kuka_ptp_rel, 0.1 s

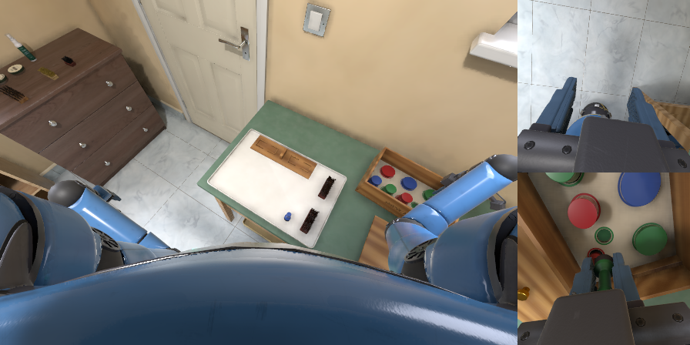R joints 56 28 82 0 -111 -100, 367 -642 126, 0 0 -100, 70 -72 0, 24. L joints 57 1 117 0 -101 0, 299 559 116, 16 25 -95, 84 -54 0, 66. Torso joints 671. Base. Camera 94 2 817, 46 1 -89, 3 -100 0

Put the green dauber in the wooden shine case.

R: PTP_REL {A1 0.03, A2 -0.42, A3 -1.37, A4 0.00, A5 1.78, A6 -0.03}
R: GRIP(0.2)
